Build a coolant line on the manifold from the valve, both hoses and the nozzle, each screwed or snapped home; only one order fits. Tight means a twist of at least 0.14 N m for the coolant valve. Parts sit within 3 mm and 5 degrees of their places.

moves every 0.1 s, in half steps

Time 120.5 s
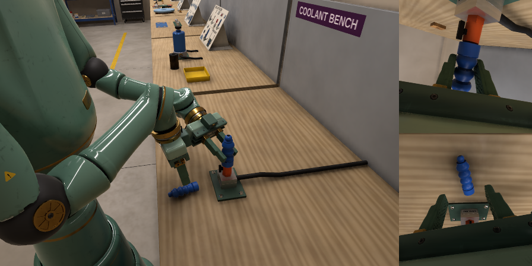C533 R484612373515599507462499593062e442565306 L517605381559538429577499564031e417564435

R500500500
R500500500500500500500
R500502500500500498500
R500512500502500492500
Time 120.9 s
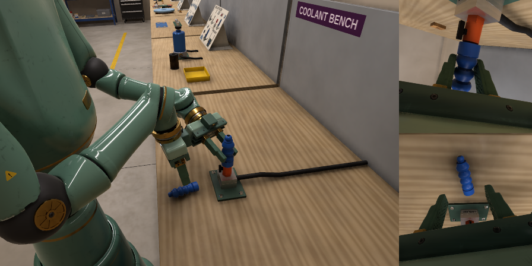C533 R484612373515599507462499593062e442565307 L517605381559538429577499564031e417564435

R498524500506500485500
R501538502509500480500
R507548506510500478500
R515552508506500485500
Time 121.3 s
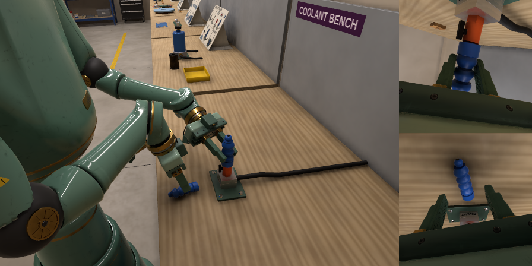C533 R484619374526596511462500593062e441565302 L517605381559538429577499564031e417564435

R520548509
R516538508
R511526505
R506512501
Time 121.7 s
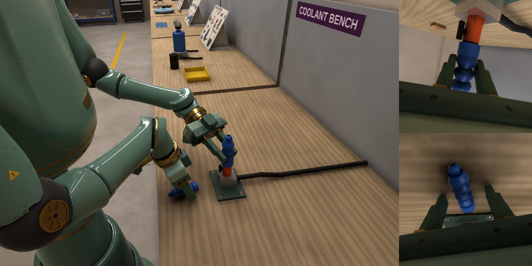C533 R487629375530594512462500593062e444565304 L517605381559538429577499564031e417564435

hold
hold
R500500498502500500460
R500500498502500500460
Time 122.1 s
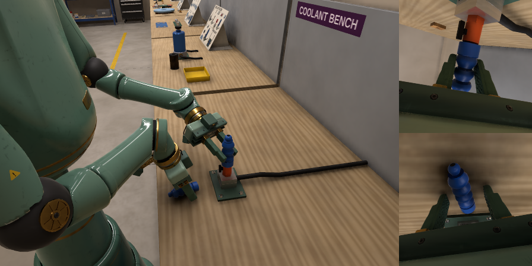C533 R487630375530594513462499593042e444565304 L517605381559538429577499564031e417564435

R500500500500500500460
R500500500500500500473e506498500
R500496498
R497476489
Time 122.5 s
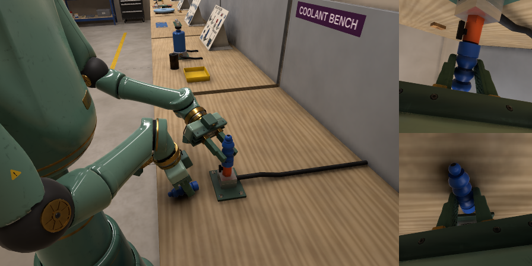C533 R487629375530594513462499593025e445565303 L517605381559538429577499564031e417564435

R492454482
R496442474507508504500
R506438469516516508500
R514444470522520510500e495494455
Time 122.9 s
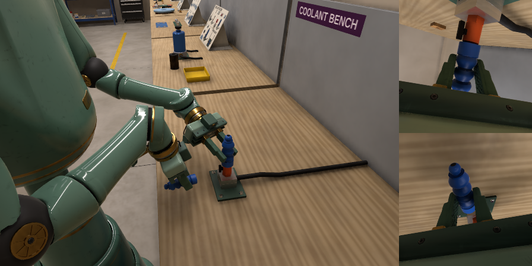C533 R487616369528594519469490595025e442565296 L517605381559538429577499564031e417564435

R519452474524524512500e500492459
R522456477525526515500
R522458479527524515500
R521460481525524515500
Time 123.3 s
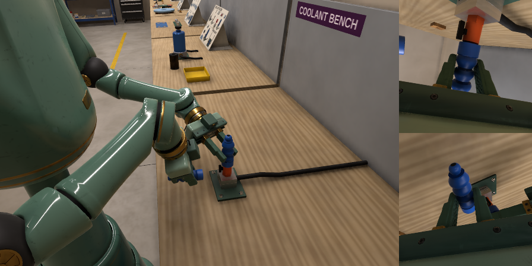C533 R491607364523592533489469595025e441563288 L517605381559538429577499564031e417564435

R523460483525524517500
R522464487524524519500
R521466491524524519500
R521466491524522521500
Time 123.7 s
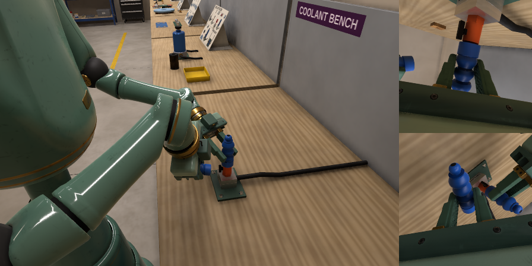C533 R496599362518587545512453587025e441562283 L517605381559538429577499564031e417564435

R520466495524522521500
R519468499521522522500
R516470500521520524500
R518470501523520524500
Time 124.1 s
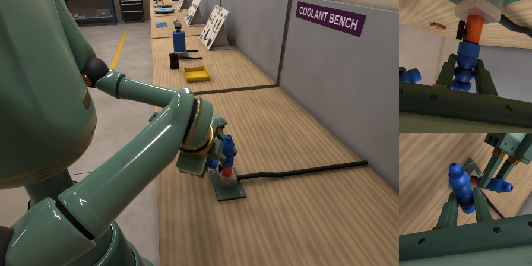C533 R499593362512582556532444576025e443561282 L517605381559538429577499564031e417564435

R520470503521520524500
R517472504520520526500
R517474506520518526500
R516476510520518528500
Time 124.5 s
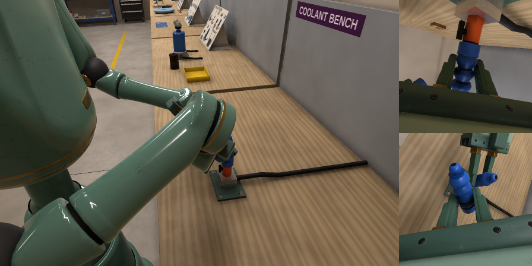C533 R503586363505573568556441559025e446560282 L517605381559538429577499564031e417564435

R515476512520518528500
R514480512518516527500
R515478514517516529500
R513480520517516531500
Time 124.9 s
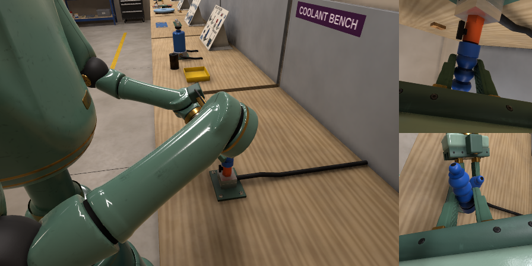C533 R507581366499564577575449543025e450559283 L517605381559538429577499564031e417564435

R513482522517514531500
R512484524517512531500e514502524
R514484526516512533500
R513486528514512533500
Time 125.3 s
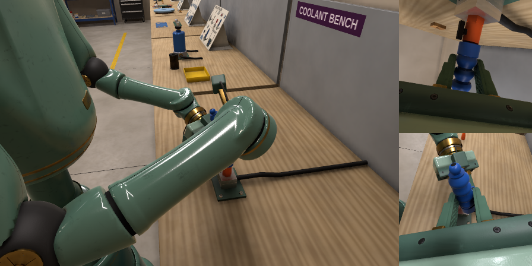C533 R510577372493553585589465529025e453559288 L517605381559538429577499564031e417564435

R511488530514512533500
R508488533514510533500
R510488534514510535500
R512490534512508534500
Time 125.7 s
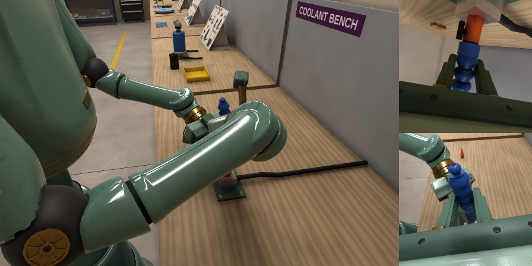C533 R512574379487541590597487520025e457559294 L517605381559538429577499564031e417564435

R510494534510506532500
R508510527509506523500
R506524516505504514500
R502518507502502507500
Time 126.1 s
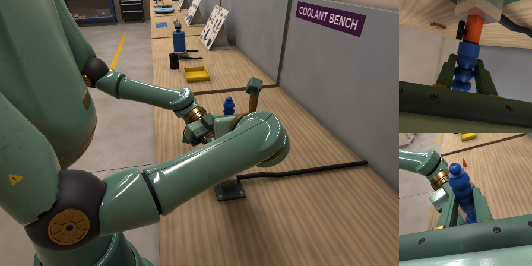C533 R514577384484533593599501516025e460558299 L517605381559538429577499564031e417564435

hold
hold
R500500500
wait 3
R500518498498500501500
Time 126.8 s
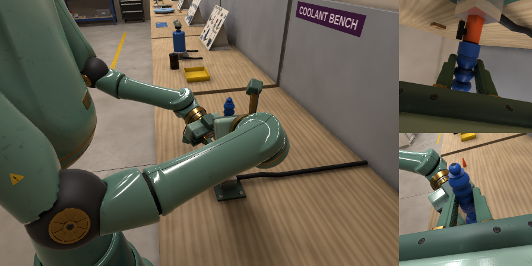C533 R514577385484533593599502516025e460558300 L517605381559538429577499564031e417564435

R501534496496500501500
R500532498496500501500e495504511
R499524498
R499520498
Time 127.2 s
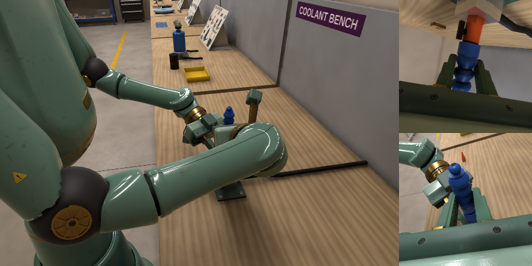C533 R514583384484535592599503516025e459559302 L517605381559538429577499564031e417564435

R499520498
hold
hold
R499506498
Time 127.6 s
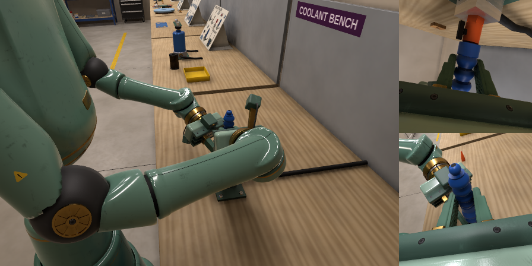C533 R514585384484534593599502516025e459559302 L517605381559538429577499564031e417564435

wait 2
R500504498
R500502498
R502500499
R502498499
R500496498
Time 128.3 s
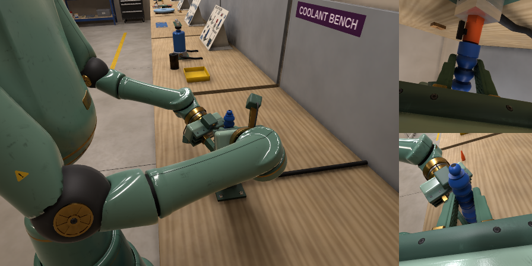C533 R514585384484535592599503516025e460559302 L517605381559538429577499564031e417564435

hold
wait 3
R500500498
R499504498500500500524
R499506498
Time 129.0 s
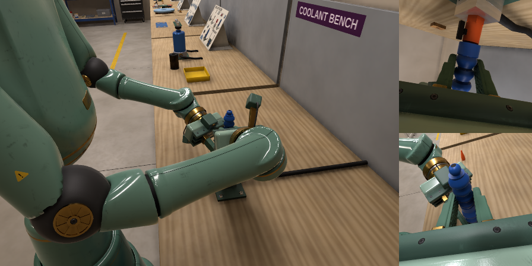C533 R514585384484535592599502516039e460559302 L517605381559538429577499564031e417564435

hold
hold
R501500496
R504496478
